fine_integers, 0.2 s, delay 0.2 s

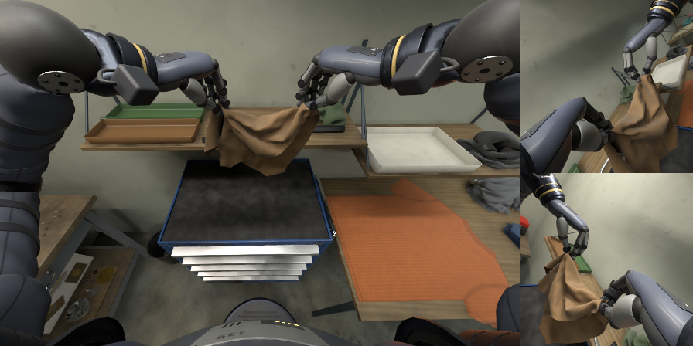R 458 -94 1479, 33 30 -90, 66 60 45, 0, tips 16 45 122, 21 58 125, 4 54 124, -13 52 121, -27 54 109. L 459 78 1473, 35 -29 -89, -69 57 -45, 0, tips 14 -41 125, 22 -52 126, 4 -51 126, -13 -47 121, -28 -49 109. Base. Head 0 49. Camera 128 0 1648, 66 0 -75, 0 -100 0
45757,-9353,147923,11720,26463,6252,0,1570,4491,12159,2052,5775,12460,431,5417,12435,-1254,5201,12120,-2718,5397,10929,45866,7819,147264,-12216,25999,-6231,0,1391,-4108,12513,2153,-5230,12625,416,-5143,12563,-1276,-4683,12115,-2790,-4888,10932,0,0,0,10,8488

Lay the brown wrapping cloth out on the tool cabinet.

45477,-9017,145183,11555,26662,6043,0,1690,5685,11644,2006,4878,12141,458,4979,12228,-1256,5204,12124,-2707,5395,10929,45549,7807,144196,-12192,26209,-6046,0,1767,-6607,11455,1955,-3760,12032,464,-4452,12217,-1272,-4764,12109,-2783,-4884,10933,0,0,-3,10,8477
